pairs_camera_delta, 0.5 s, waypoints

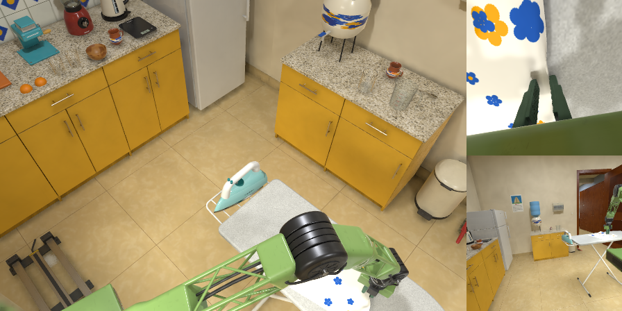R 491 503 1337, 1 64 77, 84 42 -35, 20. Base. Camera 2231, 0 -64 -77

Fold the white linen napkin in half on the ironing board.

position x=+0 y=+4 z=+3 grip=-20 | base forward=+0 left=+0 turn_left=+0.0
